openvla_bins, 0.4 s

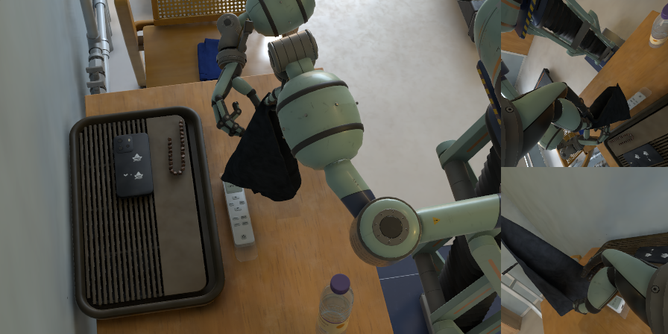R -1 -96 1738, 61 79 -9, -76 55 -35, 47, tips 15 16 124, 24 78 125, 6 78 125, -10 40 66. L 43 -121 1499, -57 19 80, -82 -10 -56, 0, tips 16 -41 125, 25 -50 125, 7 -49 127, -10 -43 56. Camera 1578, 0 -56 -83

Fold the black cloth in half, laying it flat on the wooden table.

157 150 119 128 115 111 125 128 128 128 128 128 128 128 128 128 128 128 128 128 128 128 128 128 128 0 128 128 128 128 128 128 128 128 128 128 128 128
